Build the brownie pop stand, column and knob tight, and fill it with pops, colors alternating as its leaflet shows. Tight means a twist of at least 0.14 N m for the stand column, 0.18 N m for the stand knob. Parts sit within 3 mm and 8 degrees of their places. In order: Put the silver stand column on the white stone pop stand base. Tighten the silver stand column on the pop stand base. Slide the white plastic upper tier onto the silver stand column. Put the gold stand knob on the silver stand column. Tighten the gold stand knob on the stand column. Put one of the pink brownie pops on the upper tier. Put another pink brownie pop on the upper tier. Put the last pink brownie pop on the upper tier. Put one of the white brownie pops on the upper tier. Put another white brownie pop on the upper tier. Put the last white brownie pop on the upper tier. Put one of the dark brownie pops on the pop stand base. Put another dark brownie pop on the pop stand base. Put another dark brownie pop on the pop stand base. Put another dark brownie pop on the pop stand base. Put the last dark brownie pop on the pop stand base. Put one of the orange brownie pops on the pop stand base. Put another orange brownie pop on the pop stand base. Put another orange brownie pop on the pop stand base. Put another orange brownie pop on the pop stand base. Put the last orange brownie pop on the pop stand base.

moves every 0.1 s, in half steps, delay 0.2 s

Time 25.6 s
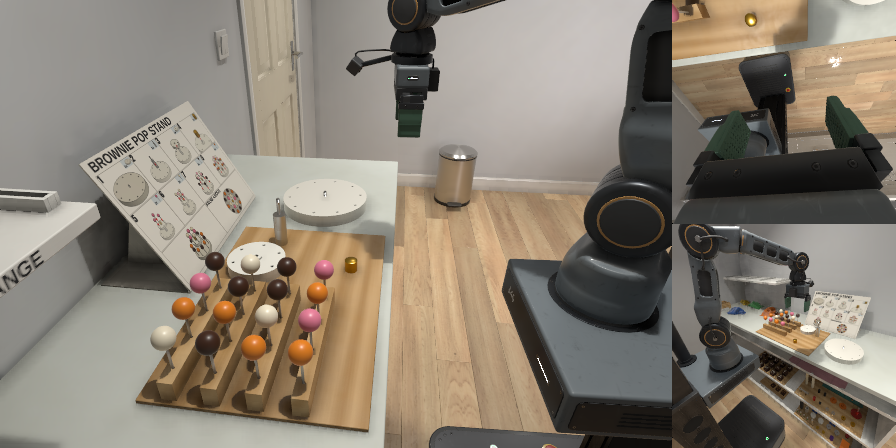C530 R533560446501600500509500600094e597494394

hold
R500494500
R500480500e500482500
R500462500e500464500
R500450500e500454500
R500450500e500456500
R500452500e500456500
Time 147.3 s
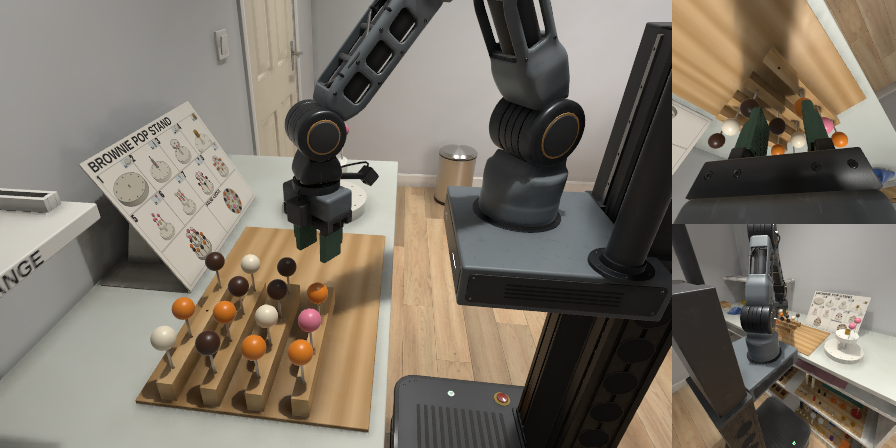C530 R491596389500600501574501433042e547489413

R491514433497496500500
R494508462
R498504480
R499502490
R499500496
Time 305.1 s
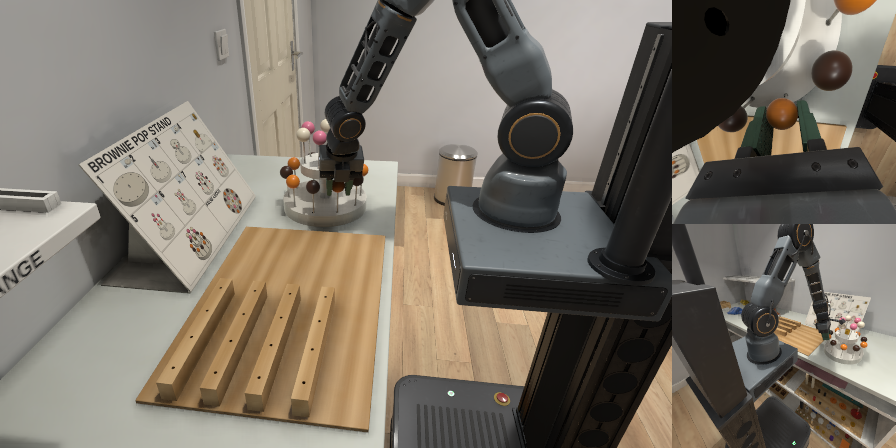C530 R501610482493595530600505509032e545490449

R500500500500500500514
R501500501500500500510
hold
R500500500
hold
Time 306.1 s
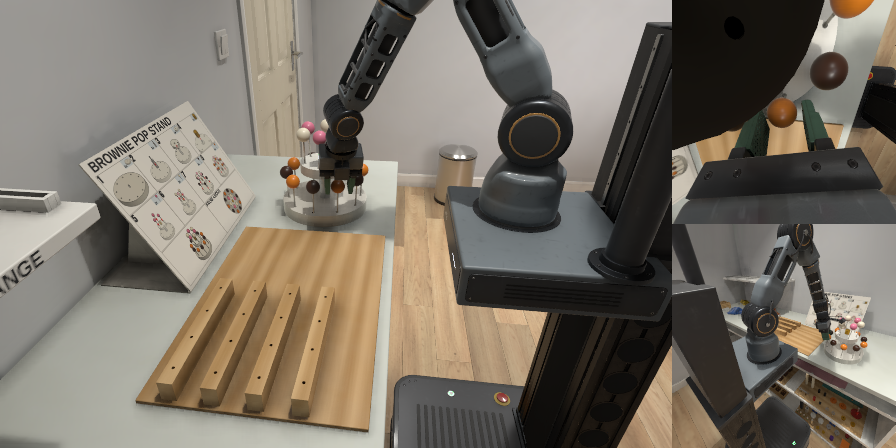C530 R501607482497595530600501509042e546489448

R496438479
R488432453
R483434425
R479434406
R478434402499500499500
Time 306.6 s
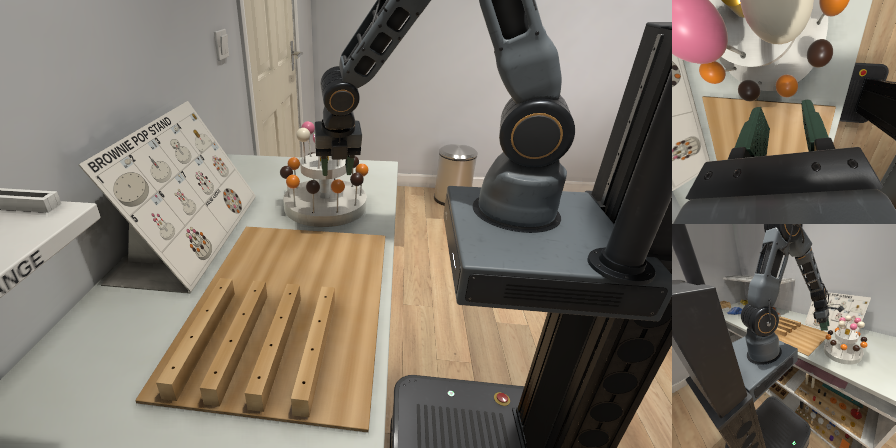C530 R499591473497595531600501509042e557483440

R478436405
R479442412
R484454429
R490468452
R493482473
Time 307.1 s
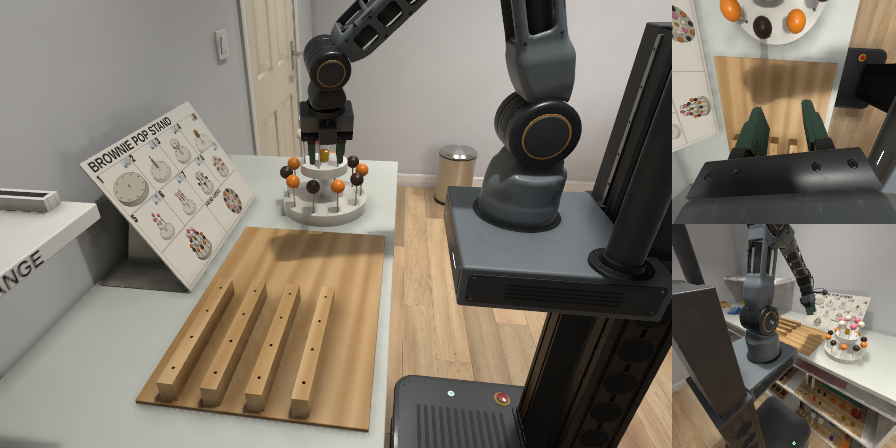C530 R494575450497595531600500509042e565480433

hold
hold
hold
hold
hold
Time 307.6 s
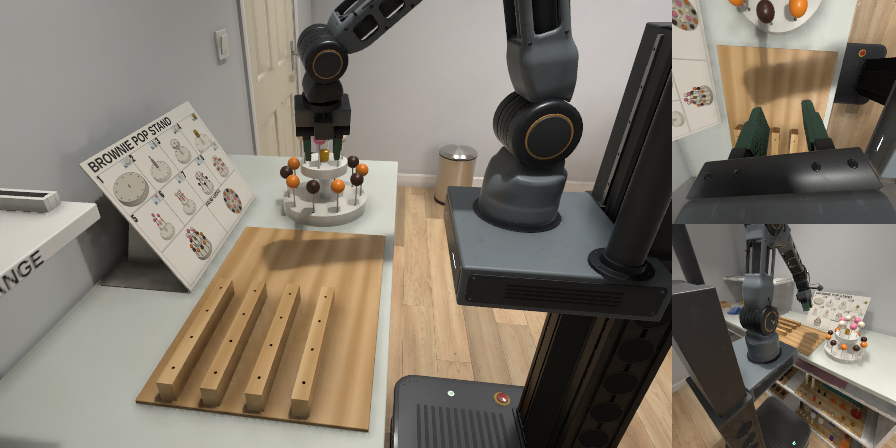C530 R493573447497595530600500509042e565479432

hold
hold
hold
hold
hold
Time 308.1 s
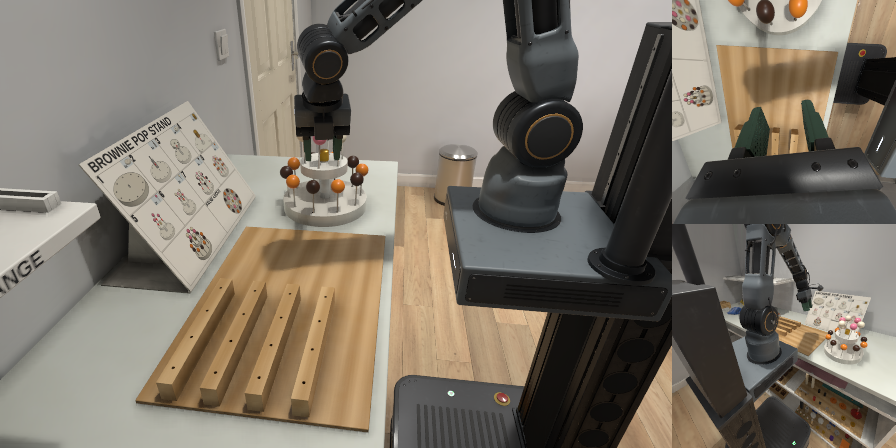C530 R493573447497595530600500509042e565479432

done
